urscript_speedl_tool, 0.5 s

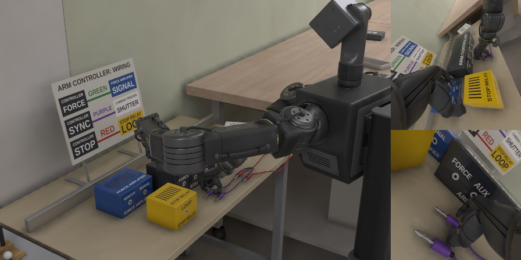R 45 918 1581, -1 100 0, -82 0 58, 14, tips 14 20 90, 14 58 91, 6 37 62, -9 34 56, -18 33 50. L -115 703 1369, 0 100 1, -4 1 -100, 14, tips 14 -21 90, 14 -58 91, 5 -37 62, -8 -34 56, -18 -33 50. Base. Camera 1736, 0 39 92, 100 1 0

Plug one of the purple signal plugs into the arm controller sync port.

speedl(in_tool([0.000, -0.003, -0.003, 0.00, 0.00, 0.00]), a=5) # right
rq_move(231) # right
set_thumb([0.001, 0.010, 0.000]) # right
set_index([0.000, -0.008, 0.002]) # right
set_middle([0.000, 0.000, 0.000]) # right
set_ring([0.000, 0.000, 0.000]) # right
set_little([0.000, 0.000, 0.000]) # right
speedl(in_tool([0.000, 0.000, 0.000, 0.00, 0.00, 0.00]), a=5) # left
rq_move(209) # left
set_thumb([0.000, 0.000, 0.000]) # left
set_index([0.000, 0.000, 0.000]) # left
set_middle([0.000, 0.000, 0.000]) # left
set_ring([0.000, 0.000, 0.000]) # left
set_little([0.000, 0.000, 0.000]) # left
set_base([0.000, 0.000, 0.000])
